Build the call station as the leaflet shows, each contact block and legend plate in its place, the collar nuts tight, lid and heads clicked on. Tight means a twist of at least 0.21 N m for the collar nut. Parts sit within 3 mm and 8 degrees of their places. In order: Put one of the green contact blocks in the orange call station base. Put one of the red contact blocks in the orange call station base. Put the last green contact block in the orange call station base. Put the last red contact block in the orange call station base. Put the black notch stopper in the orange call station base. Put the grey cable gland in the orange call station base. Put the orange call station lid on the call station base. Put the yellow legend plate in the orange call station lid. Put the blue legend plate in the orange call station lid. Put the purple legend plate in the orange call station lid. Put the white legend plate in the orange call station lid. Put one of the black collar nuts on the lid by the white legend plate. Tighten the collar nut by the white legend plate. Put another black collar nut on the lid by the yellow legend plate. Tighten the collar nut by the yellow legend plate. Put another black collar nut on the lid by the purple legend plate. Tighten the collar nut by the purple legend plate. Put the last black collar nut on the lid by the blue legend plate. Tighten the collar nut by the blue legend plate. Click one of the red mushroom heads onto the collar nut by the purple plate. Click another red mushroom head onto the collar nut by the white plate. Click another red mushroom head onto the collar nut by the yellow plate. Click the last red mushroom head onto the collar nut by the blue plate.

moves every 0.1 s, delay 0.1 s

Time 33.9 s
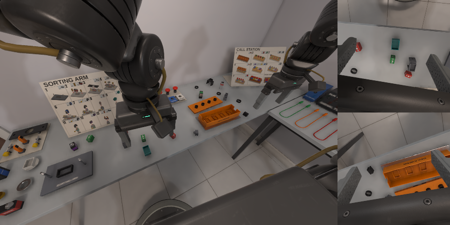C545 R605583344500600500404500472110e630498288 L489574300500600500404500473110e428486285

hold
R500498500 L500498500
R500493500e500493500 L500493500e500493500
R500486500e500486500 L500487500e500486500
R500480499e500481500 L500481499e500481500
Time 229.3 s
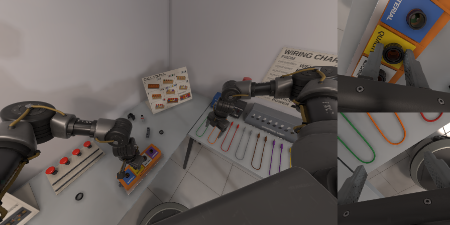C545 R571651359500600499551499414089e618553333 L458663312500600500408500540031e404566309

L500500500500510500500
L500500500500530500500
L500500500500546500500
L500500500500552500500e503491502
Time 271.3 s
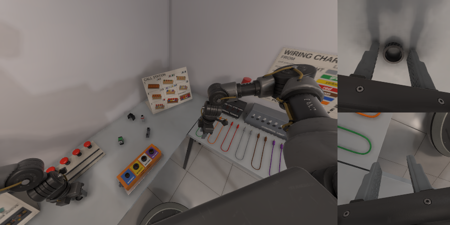C545 R554651354500600500493500400040e607554340 L390678282500600500597500524044e350570256

L500500500500500500460
L500500500500500500460
L500500499500500500460
L500500499500500500465
L500498500
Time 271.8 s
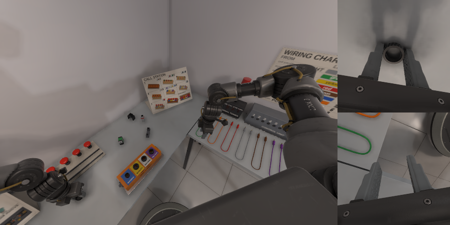C545 R554651354500600500493500400040e606554340 L390678282500600500597500524031e350570256

L500488500
L501475500
L503461501500498500500
L507453502499494500500
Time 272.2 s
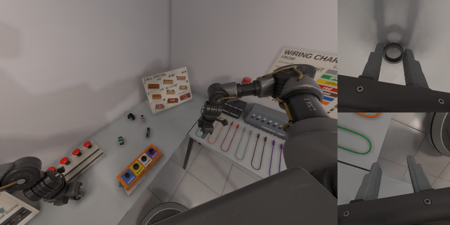C545 R554651354500600500493500400040e606554340 L390673282500600500597500524031e349567255

L521460507499480500500
L536472512499466501500
L545484516499458501500
L549492518499454500500e530497556
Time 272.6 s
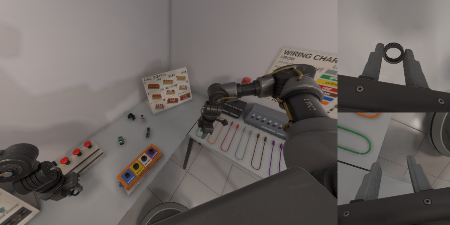C545 R554651354500600500493500400040e606554341 L398657285500600500587500549031e351559261

L550497517500453499500e537500554
L550498516500452500500e539500553
L551497515500452500500e542503549
L551497516500452499500e545500544
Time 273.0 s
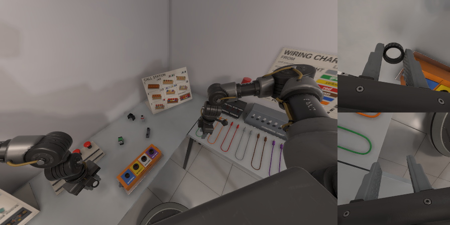C545 R554651354500600500493500400040e606554340 L419655292500600500539500592031e365559283

L550497517500453499500e546499539
L547498517500454500500e545502534
L540502513500461500500e539506526
L532508510500469499500
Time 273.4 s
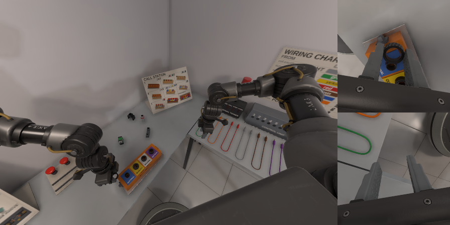C545 R554651354500600500493500400040e606554340 L439654298500600499473501596031e384559300

L519513506500481499500
L508514503500491500500
L502509501501497500500
hold
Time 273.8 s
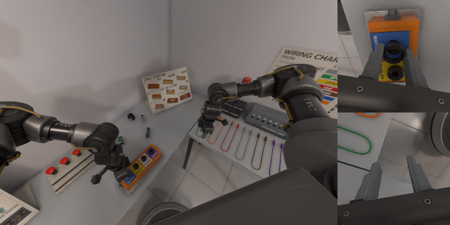C545 R554651354500600500493500400040e606554340 L448658301500600499445501584031e393563305

hold
hold
hold
L499501500
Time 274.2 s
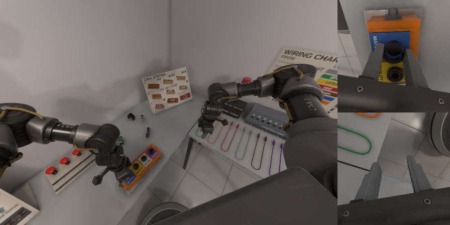C545 R554651354500600500493500400040e606554340 L449659301501600500445500583031e394564305

L499502500
hold
L500502499
L500503499
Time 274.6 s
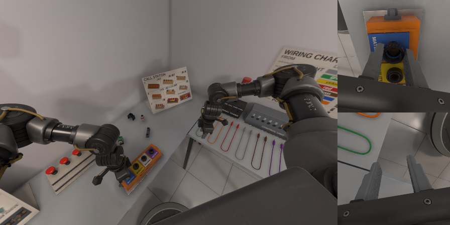C545 R554651354500600500493500400040e606554340 L449660301501600500445500583031e394565305

L500504500
L500504500
L500504500
L500504500
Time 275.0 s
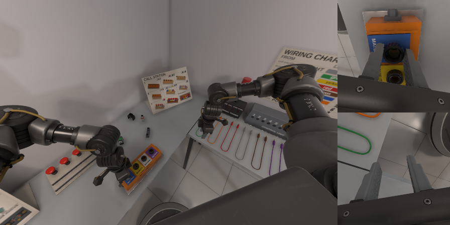C545 R554651354500600500493500400040e606554340 L449661301501600500445500583031e394566305

L500504500
L500500500
hold
hold
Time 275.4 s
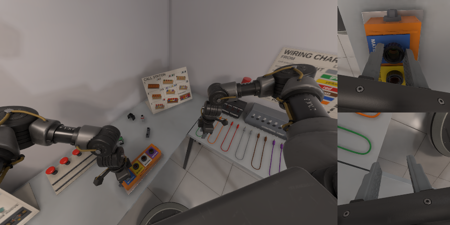C545 R554651354500600500493500400040e606554341 L448662301500600500445500583031e394566305

hold
hold
hold
L500500499500523500500
L500500499500546501500
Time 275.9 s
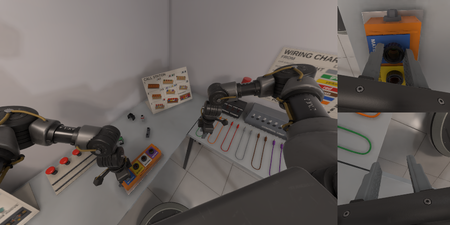C545 R554651354500600500493500400040e606554340 L448662301500600500447500585031e394566305

L500500499500557501500
L500500499500558500500e503494502
L500500499500558500500
L500500499500558500500
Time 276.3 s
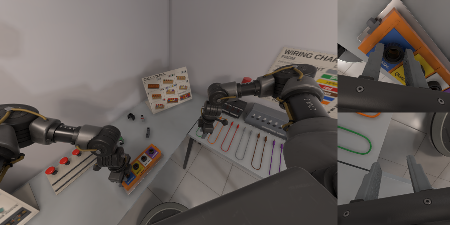C545 R554651354500600500493500400040e606554340 L448662301500600500523500597031e394565305

L500500499500558500500
L500500499500558501500e505495503
L500500498500558501500
L500500498500558500500e503493502
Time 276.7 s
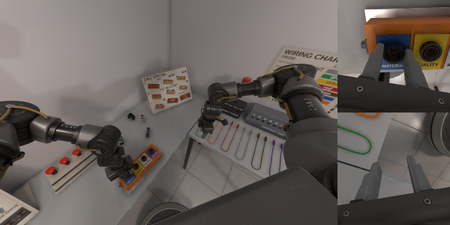C545 R554651354500600500493500400040e606554340 L449662301500600500588500548031e396563306

L500500498499558500500
L500500498500559501500
L499500498500558500500
L499500498499558501500e504495502
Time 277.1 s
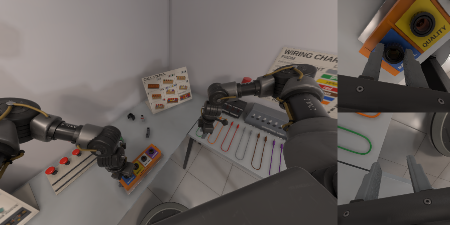C545 R554651354500600500493500400040e606554340 L449662301500600501595500468031e397561306

L499500498499558501500
L499501498500558501500e503493503
L499501499500557500500
L499501499500558501500
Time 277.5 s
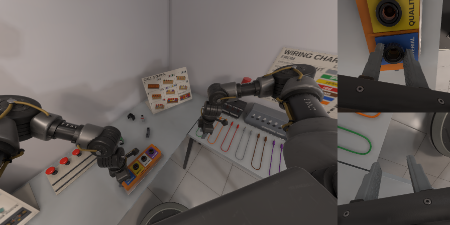C545 R554651354500600500493500400040e606554340 L449662301500600501540501409031e397559307

L499501499500558501500
L499501499500558501500
Re500500501 L499501499500559500500e504493502
L499501499500558500500
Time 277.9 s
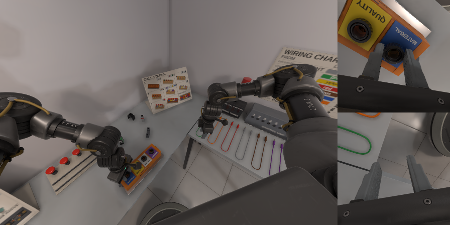C545 R554651354500600500493500400040e606554340 L449662301501600501460501409031e398558308

L499501500500558501500
L499501500500555501500
L499501500500535500500
hold
